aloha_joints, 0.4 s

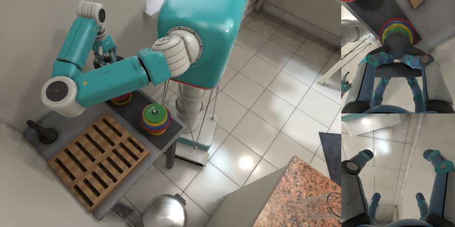R joints -15 53 -42 120 25 -70 106, 152 -333 668, 0 0 -100, 53 -85 0, 109, tips 0 -61 123, 61 0 123, 0 62 124, -61 0 123. L joints 64 58 -51 132 -91 101 156, 334 208 1015, 0 0 -100, 30 95 0, 27, tips 0 18 122, 18 0 122, 0 -22 122, -22 0 122. Torso joints 486. Base. Camera -93 686 1670, 14 -45 -88, -94 -33 2
[1.111, 1.014, -0.899, 2.296, -1.590, 1.762, 2.731, 0.22, 0.000, 0.018, 0.122, 0.018, 0.000, 0.122, 0.000, -0.022, 0.122, -0.022, 0.000, 0.122, -0.268, 0.924, -0.737, 2.086, 0.433, -1.219, 1.846, 0.87, 0.000, -0.061, 0.123, 0.061, 0.000, 0.123, 0.000, 0.062, 0.124, -0.061, 0.000, 0.123, 0.486, 0.000, 0.000, 0.000]

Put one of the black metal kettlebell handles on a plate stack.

[1.116, 1.010, -0.895, 2.303, -1.582, 1.766, 2.745, 0.10, 0.000, -0.005, 0.108, -0.012, 0.000, 0.101, -0.002, 0.009, 0.102, 0.012, 0.000, 0.100, -0.269, 0.924, -0.737, 2.086, 0.432, -1.217, 1.845, 0.86, 0.000, -0.061, 0.123, 0.061, 0.000, 0.123, 0.000, 0.061, 0.124, -0.061, 0.000, 0.123, 0.486, 0.000, 0.000, 0.000]
